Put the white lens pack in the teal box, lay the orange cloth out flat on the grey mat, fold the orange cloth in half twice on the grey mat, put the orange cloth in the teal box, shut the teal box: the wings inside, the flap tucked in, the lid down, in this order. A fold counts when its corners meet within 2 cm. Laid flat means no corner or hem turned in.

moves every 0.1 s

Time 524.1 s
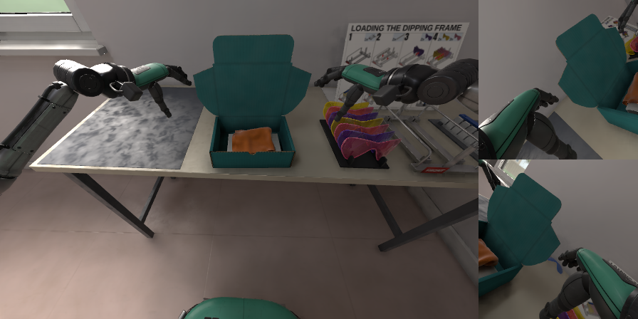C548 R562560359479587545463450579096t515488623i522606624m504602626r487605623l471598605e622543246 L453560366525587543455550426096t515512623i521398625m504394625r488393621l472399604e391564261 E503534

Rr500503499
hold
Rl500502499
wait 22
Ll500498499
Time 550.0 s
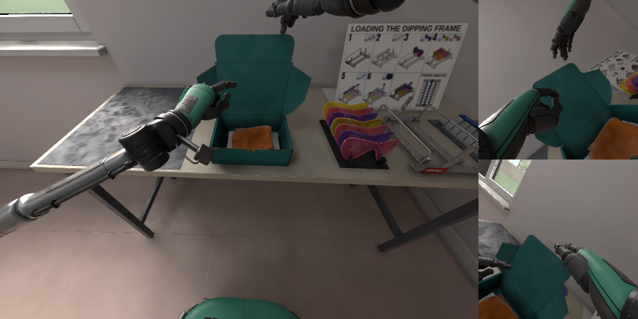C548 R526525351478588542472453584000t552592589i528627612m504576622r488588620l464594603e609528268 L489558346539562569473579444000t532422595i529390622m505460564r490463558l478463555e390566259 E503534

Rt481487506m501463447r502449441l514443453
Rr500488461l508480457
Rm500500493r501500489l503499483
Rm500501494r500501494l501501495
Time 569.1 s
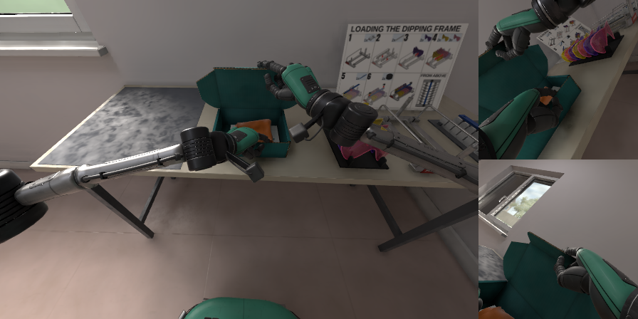C548 R520552358457555572472416547000t533578594i529613620m505540564r491538559l478537554e613553258 L508588331518595526445531422000t532422595i529389621m505460564r490463558l478463555e403558278 E503534

R502502506 Li500509503
R503502507 Li500510503
R503503508i498489504r499500501
R503503510m500501500
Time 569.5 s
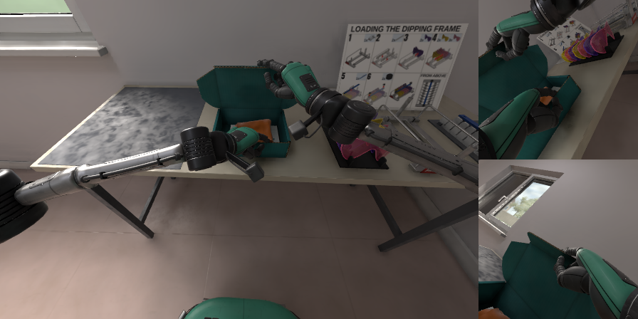C548 R520551360457555572472416547000t533578594i529613621m505540564r491538559l478537554e612553259 L508588331518595526445532422000t532422595i529390621m505460564r490463558l478463555e403558278 E503534

R504503512 Li500509503
R504504514i499488504e498495506
R504504515
R503505514i499486504
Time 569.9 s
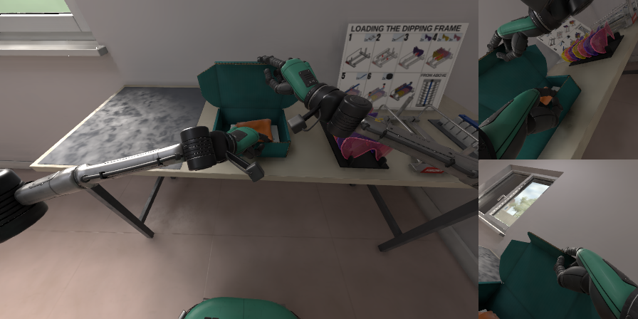C548 R520551364457554572472416547000t533578594i529613620m505541564r490538559l478537554e611552262 L508588331518595526445531422000t532422595i529390621m505460564r490463558l478463555e404558278 E503534

R503506513r500501500
R503506511i498484505m501500501 L500503498499501500500
R503505510i498483505 Li500509503
R503504508i498482505
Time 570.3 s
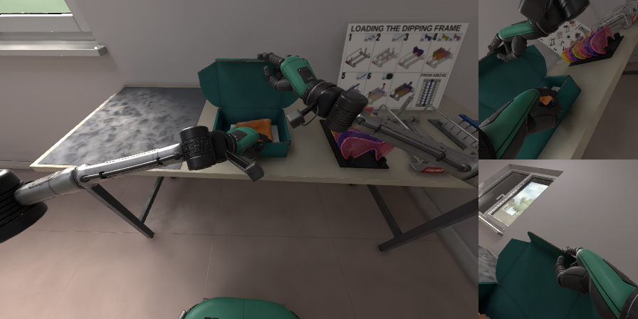C548 R521550368457554572472416546000t533578594i529614620m506540564r490538559l478537554e609553264 L508588331519595525445531422000t532422595i529390621m505460564r490463558l478463555e403558278 E503534

R503503507i498481505
R502499504
R501495501498502500500m500500501 Li500510503
R500492499498503500500i498482505 L500502499
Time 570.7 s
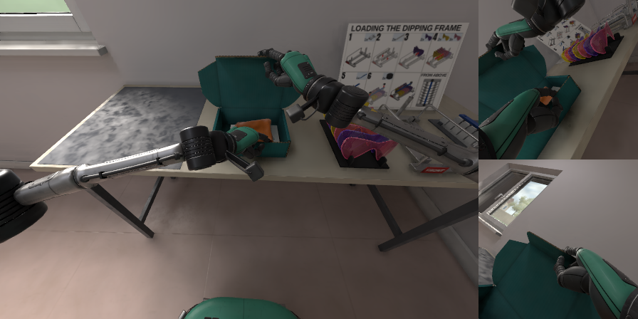C548 R520548369458554573473416547000t533578594i529609621m506540564r490538559l478537554e609551264 L508588331519595525445531422000t532422595i529390621m505460564r490463558l478463555e403558278 E503534

R499489498499503499500i498482504m499500500r500499500
R498488496499504499500i498484504m499500500 L500502499
R497489494500504499500i499488503 L500502499500501501500i500505501
R497490493500503498500i499492502 L500501500
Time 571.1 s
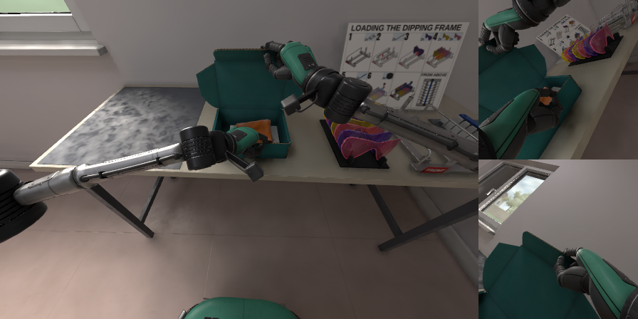C548 R520543367462554575477416549000t533578594i527598624m505540564r490537558l478537554e609548265 L508588331519595525445531423000t532422595i529396623m505460564r490463558l478463555e403558277 E503534

R497490493500503498500i500495502 Lr500499500
R497492494500502499500i500497501r500501501 L500501500
R497495495500501499500i501499501 Li500501500
Ri501501500m500501501 Li500499500r499500501
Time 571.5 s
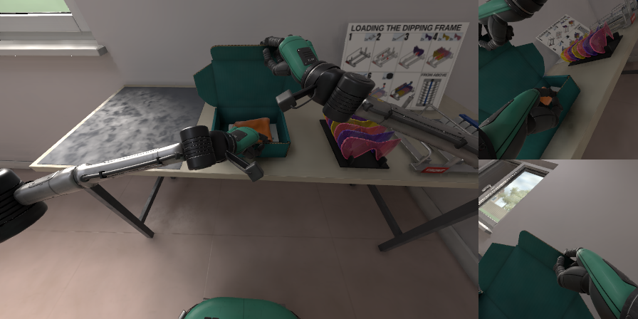C548 R519540364465555576478416550000t533578595i527597625m505540564r490537559l478537554e609547265 L508588331518595525445531423000t532422595i528397623m505460564r490462558l478463555e403558278 E503534

Ri501502500 L500501500
Ri502504499 Li501498500
Ri502505499 L500501500i501497499
Ri500499501 Li501497499
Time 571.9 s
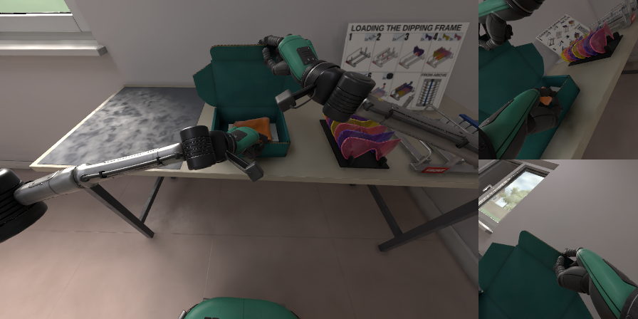C548 R519540364465555576478416550000t533578595i528602624m505541564r490538559l478537554e609546265 L508588331518595525445531423000t532422595i528394622m505460564r490462559l478463555e403558278 E503534

Ri501512496 Li501496499
Ri499512496
Ri499512496 Li501498499r501500500
Ri497509496
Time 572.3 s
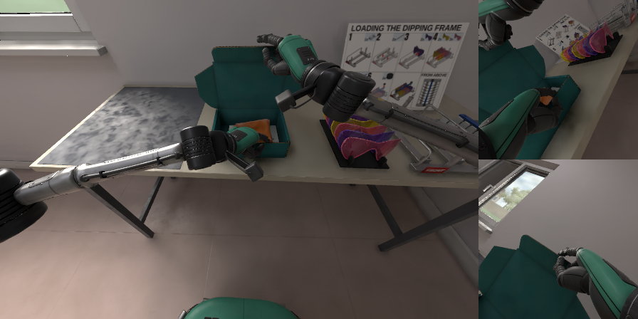C548 R519540364466555576478416550000t533578595i528615620m505541565r490538559l478537554e609546265 L508588331518595525444531423000t532422595i529389621m505460564r490462559l478463555e403558278 E503534

Ri496506497
Ri496503498
Li499501501
hold
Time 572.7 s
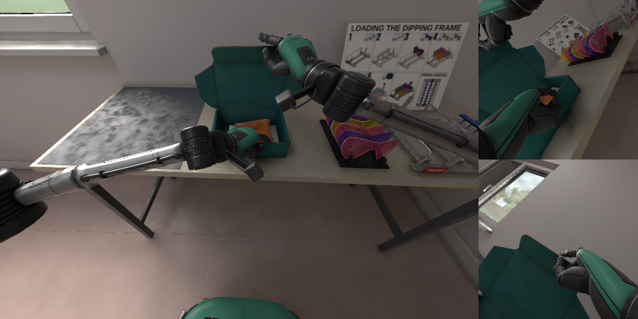C548 R519540364466555576478416550000t533578595i523617619m505541565r490538559l478537554e609546265 L508588331518595525444531423000t532422595i529389621m505460564r491462559l478463555e403558278 E503534

Ri499504498
hold
Ri500504498 Li500501500r499500500
Ri500501499
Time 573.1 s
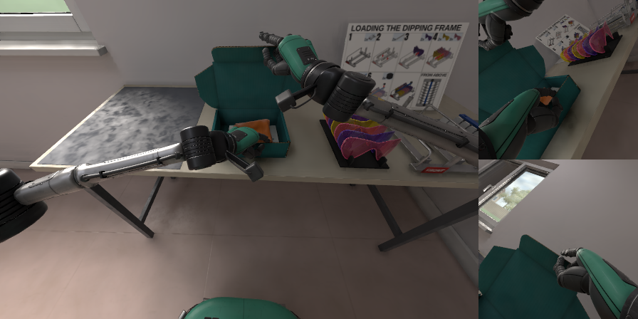C548 R519540364466555576478416550000t533578595i523620617m505541565r490538559l478537554e609546265 L508588331518595525444531423000t532422595i529390621m505460564r490462559l478463555e403558278 E503534

Li500501500
R499499499499501500500
hold
R498499497499501500500i500499501 L500500501
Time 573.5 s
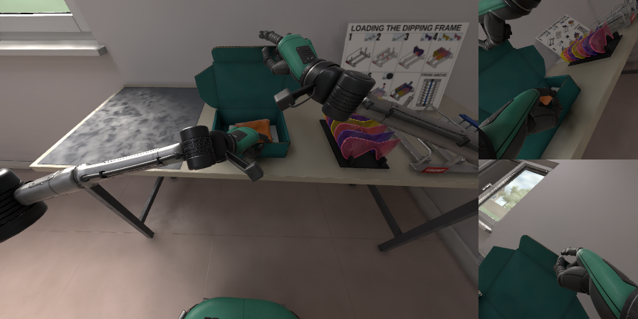C548 R519540364466556576478417551000t533578595i523620617m505541565r490538559l478537554e609546266 L508588331518595525444531423000t532422595i529390621m505460564r490462559l478463555e403558278 E503534

R498498495499501499500e501493501 Lr500499499
R499496493497502499500i500500501 L500499501500499500500
R499495490495503498500 L501498502500498500500
R499495488494502497500 L501498502500498500500
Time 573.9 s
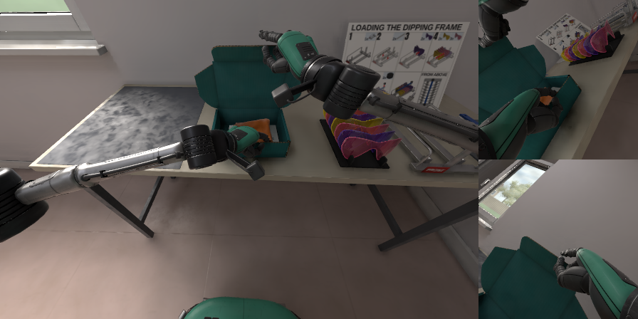C548 R518538361470559575478419555000t533578595i523619618m505541565r490538559l478537554e610542266 L508588332518595525446531422000t532422595i529390621m505460564r490462558l478463555e404558278 E503534

R499495487493502497500 L500498501500497500500
R499495487494502498500 L499499500500497500500r500501500
R499496489496501498500 L500499499500498500500
R500498494497500499500
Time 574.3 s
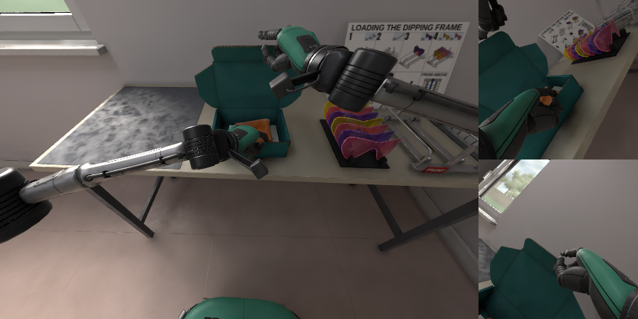C548 R518537355473566570477425562000t533578595i523619618m505541565r490538559l478537554e611538265 L508587332517595526448531420000t532422595i529390621m505460564r490462558l478463555e405559278 E503534

R500499498 L500499500
hold
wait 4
R500499499
hold
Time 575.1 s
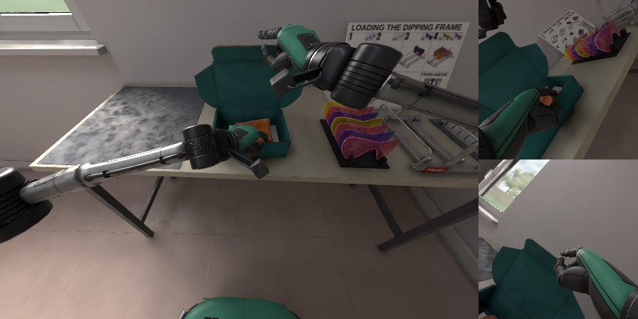C548 R518536354473567569477426563000t533578595i523619618m505541565r490538559l478537554e611537265 L508587332517595526449531420000t532422595i529390621m505460564r490462558l478463555e405559278 E503534

hold
hold
R500501502
R500502503
R500503504
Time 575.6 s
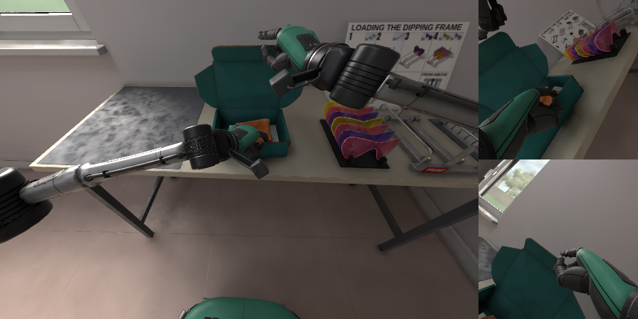C548 R518537355473567569477426563000t533578595i523619618m505541565r490538559l478537554e611537266 L508587332516595526449531420000t532422595i529390621m505460564r490462558l478463555e405559278 E503534

R500504505
R500505506
R500506505501500500500
R500507503
